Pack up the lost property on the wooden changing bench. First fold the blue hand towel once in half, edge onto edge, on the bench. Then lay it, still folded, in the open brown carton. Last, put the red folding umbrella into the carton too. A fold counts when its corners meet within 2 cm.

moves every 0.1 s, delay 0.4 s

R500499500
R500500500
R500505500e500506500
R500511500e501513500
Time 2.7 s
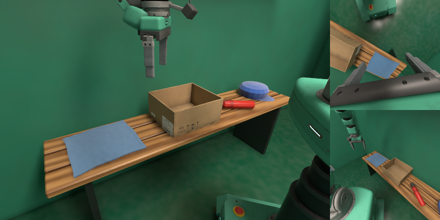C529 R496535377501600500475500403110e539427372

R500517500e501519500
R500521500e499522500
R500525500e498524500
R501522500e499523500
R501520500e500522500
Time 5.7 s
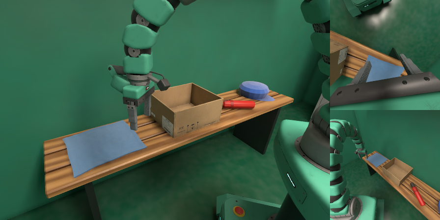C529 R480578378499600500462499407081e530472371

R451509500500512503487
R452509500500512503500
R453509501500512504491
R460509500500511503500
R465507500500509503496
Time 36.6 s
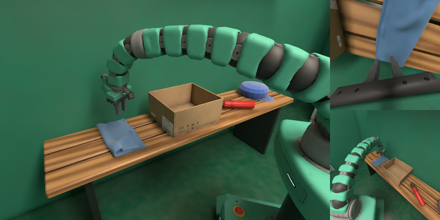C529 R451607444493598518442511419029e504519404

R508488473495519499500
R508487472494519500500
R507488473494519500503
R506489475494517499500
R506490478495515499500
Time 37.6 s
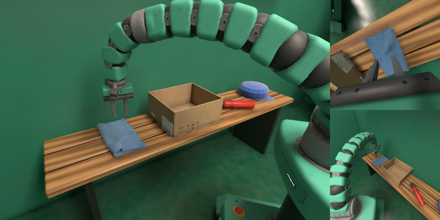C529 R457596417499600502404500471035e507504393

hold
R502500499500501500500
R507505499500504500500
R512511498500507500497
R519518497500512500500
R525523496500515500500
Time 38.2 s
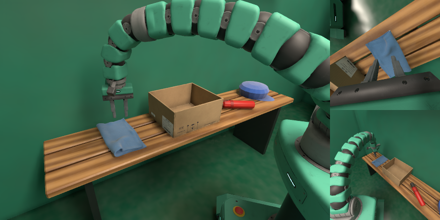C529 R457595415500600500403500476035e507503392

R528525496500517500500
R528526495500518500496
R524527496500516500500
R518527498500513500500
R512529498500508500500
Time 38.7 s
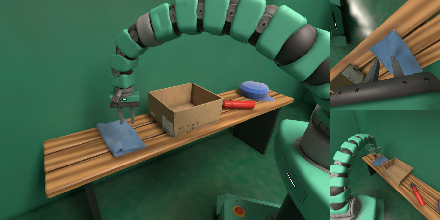C529 R465603414500600500400500493032e511503394

R507528499
R504524499
R502518499
R501508500
R500502500
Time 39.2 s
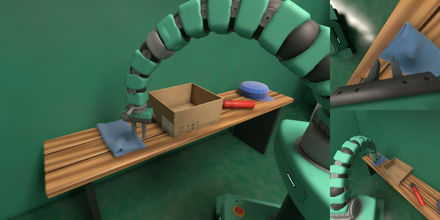C529 R476621412500600501402500519028e514511397

hold
hold
hold
R500501500
R500503500
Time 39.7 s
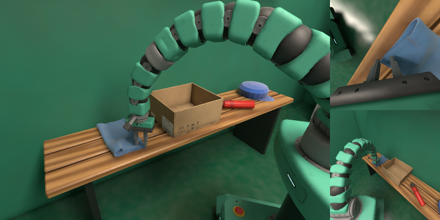C529 R477628411500600501402500519028e513514397

R501504500
R501504500
R500505500
R500505500
R500505500
R500498500
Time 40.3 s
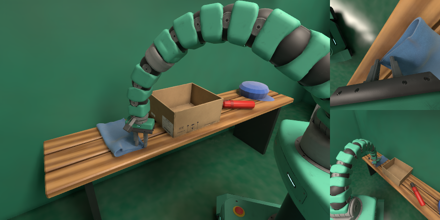C529 R477630411500600501402500519028e512516398

hold
hold
hold
hold
hold
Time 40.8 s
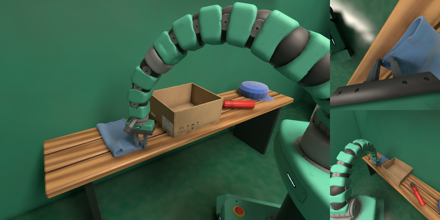C529 R477631412500600501402500519028e512517398

R501499500500500500472
hold
hold
hold
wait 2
R505496501
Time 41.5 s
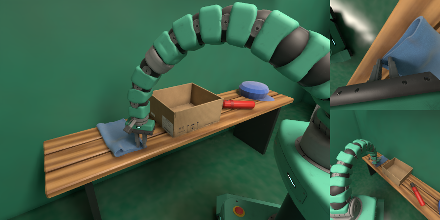C529 R477631412500600501402500519003e512517398

R509493503
R512496504
R511500503499500500519
R506500502
hold
hold
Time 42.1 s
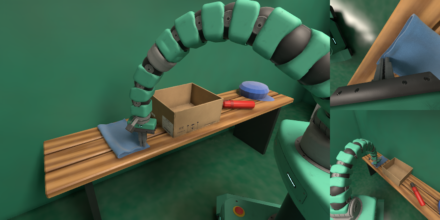C529 R480630412500600501402500519003e514515399

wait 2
R500488500
R499477500
R495472500500504500500
R491476500500508500504
R489483500500513500500
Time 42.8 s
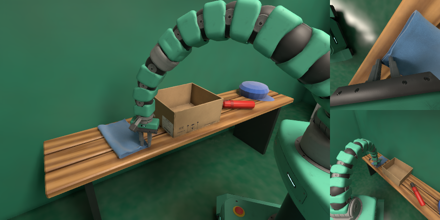C529 R482630413500600500402500519022e515515400

R489489500500517499507
R488493499500518499500
R487494499500518500500
R486494500500518500500
R485494500500518500505
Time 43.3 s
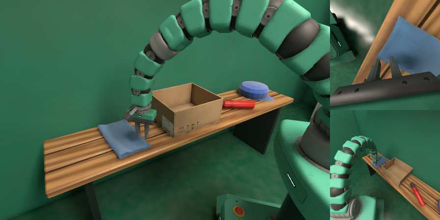C529 R478618413500600500406499534029e515507398

R485495499500518500500
R485494500500518501500
R487495500500517501500
R489496499500515500500
R491497499500511500500
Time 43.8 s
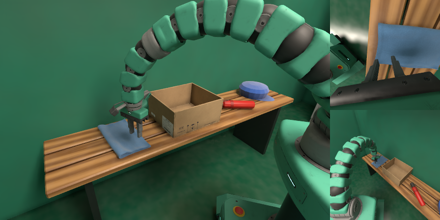C529 R471616413501600500421501561034e511508396

R493497500500507500503
hold
R500498500501501500500
hold
hold
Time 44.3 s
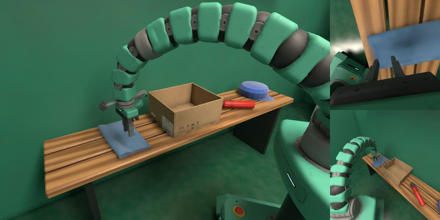C529 R464614413501600500442501581034e508511394

hold
hold
R502508499
R503519499499500501500
R503526499
R503527499
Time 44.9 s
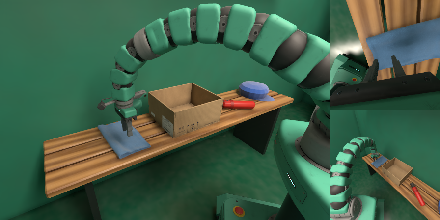C529 R463614413501600500444500583037e507511394

R503524498
R503517499
R501508500
hold
hold
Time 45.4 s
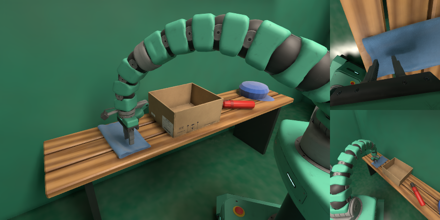C529 R464626413500600499444501583037e506518395

R500498500500500501497
hold
R501499500
R501502500
R501504500
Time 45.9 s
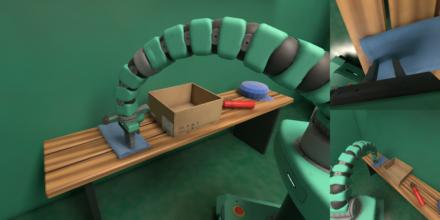C529 R465630412500600500444500583037e505522395

R500505500
R500504500
R501498500500500500503
hold
hold
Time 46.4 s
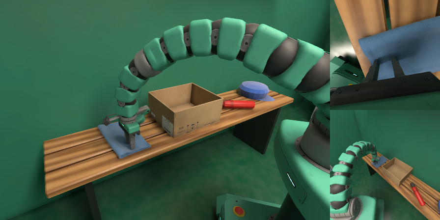C529 R465631413499600500444500583034e505522395

hold
hold
hold
R500499500500500500490
hold
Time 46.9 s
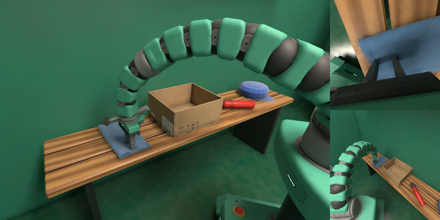C529 R465631413499600499444500583036e505522395

R500500500
hold
R501500500
hold
R500501500500500500490
R500501500500500500490
R501500499500500500491
R500500499500500500491
R500501500500500500495
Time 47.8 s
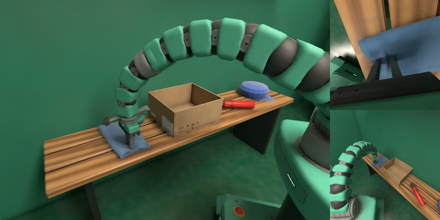C529 R465631413499600499444500583027e505523395

R501501500500500500495
hold
hold
hold
hold
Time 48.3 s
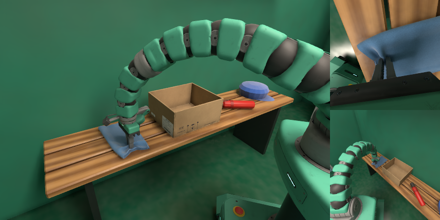C529 R465631413499600500444500583008e505523395

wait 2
R499490502
R497481505
R495473507
R495469508500499499500
R496469507
R496474506500500499500
R497484503
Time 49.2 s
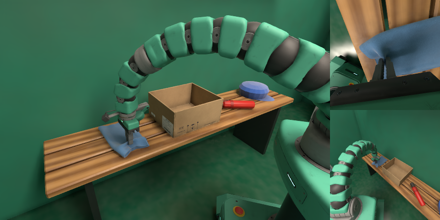C529 R464625415499600500444500583008e506519396

hold
R500498500
hold
hold
hold
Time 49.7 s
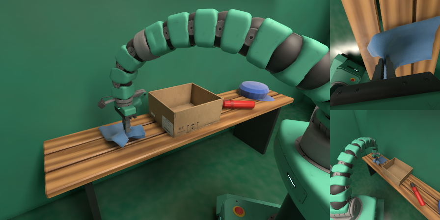C529 R462614417500600500444501583008e506513396

hold
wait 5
R498488504
R495476508501500501500
R491466512
R490460515501500501500
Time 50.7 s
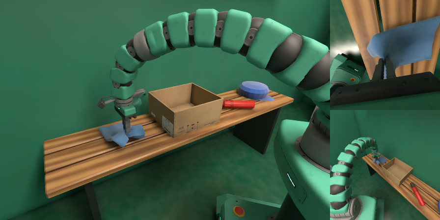C529 R462614417500600500444501583008e506513396

R489456517
R489455516501500502500
R489456515
R491454515501500501500
R492454513501500502500
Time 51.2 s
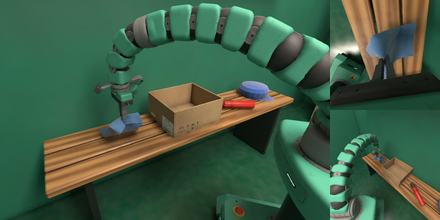C529 R458599423499600501444498583008e507507397

R494452509502500503500
R497449505502500505500
R499445503503500506500
R503443502503500506500
R506446502503499506500
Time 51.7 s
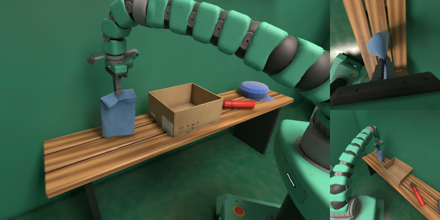C529 R453574431495600503444495583008e507501399

R512455505503497506500
R516466508502493504500
R518476509501488501500
R518487509501485498500
R518492509501484497500
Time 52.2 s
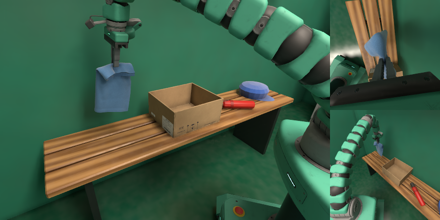C529 R453546433484598508444484582008e515485396

R519493510501483497500
R520496511501483497500
R521497511501483497500
R523499513500483497500
R523499513500484497500
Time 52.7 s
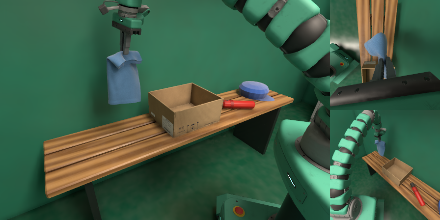C529 R464537438483598506424483562008e526473401

R523499514501483497500
R523498512501483498500
R524498513501483498500
R523498513501484497500
R523499514501484497500
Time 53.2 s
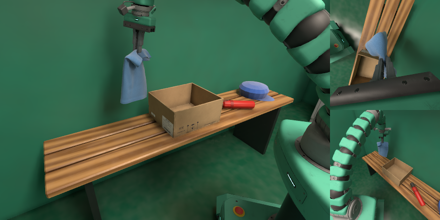C529 R475537444486599502409486538008e532471406

R523499513501483497500
R524499514501483497500
R522500513501484497500
R523499513501484497500
R523499512500483497500
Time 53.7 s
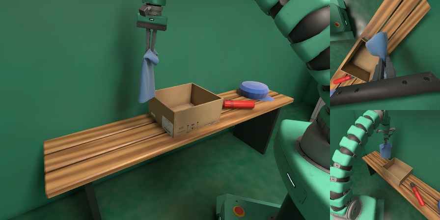C529 R487537450490599500401490507008e539468411

R524499513500483497500
R524499514501483497500
R522498512501484497500
R520498511501486497500
R515498509501489498500
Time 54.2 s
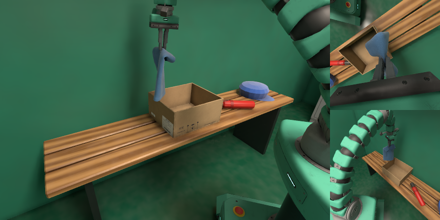C529 R500537457495600499403495476007e546467416

R512498507500492499500
R506498503
hold
hold
hold
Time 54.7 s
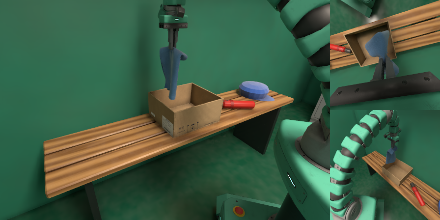C529 R510537463499600500412499452007e551466419

hold
R500498500501499500500
hold
R501498500500500500500
R501499500
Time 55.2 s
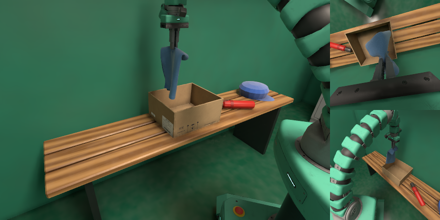C529 R511537464500600499413499451007e552466420

hold
hold
hold
hold
hold
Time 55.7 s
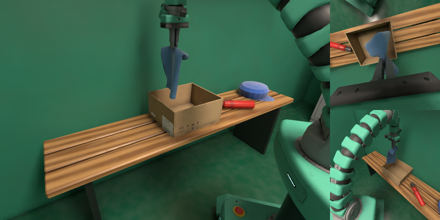C529 R511537464500600500413500450007e552465419

hold
hold
hold
hold
hold
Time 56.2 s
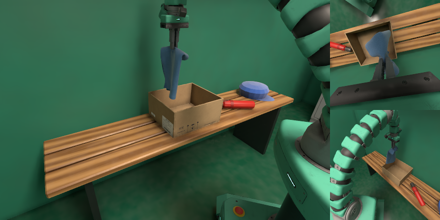C529 R511537464500600500413500450007e552465419

hold
hold
hold
hold
hold
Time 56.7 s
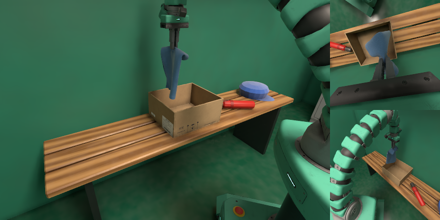C529 R511537464500600500413500450007e552465419

hold
hold
hold
hold
hold
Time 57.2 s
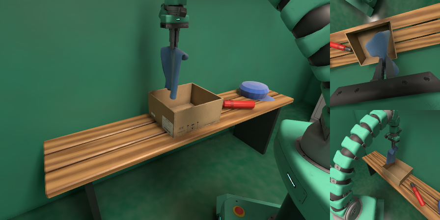C529 R511537464500600500413500450007e552465419

hold
hold
hold
R499509501
R498521502
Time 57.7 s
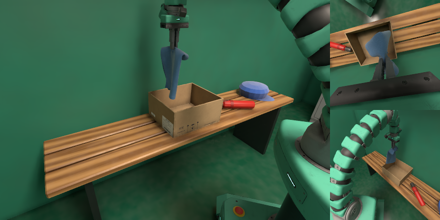C529 R511537464500600500413500450007e552465419

R497532503
R495538503501500500500
R494538500
R493535499
R494534496
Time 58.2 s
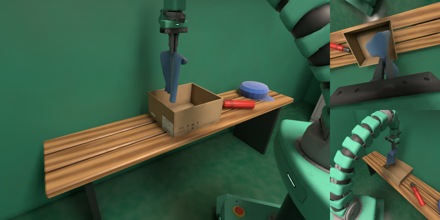C529 R510544464500600500413500450007e551467420

R493533496
R496532497
R500532500
R508530503501500499500
R513527507502500498500
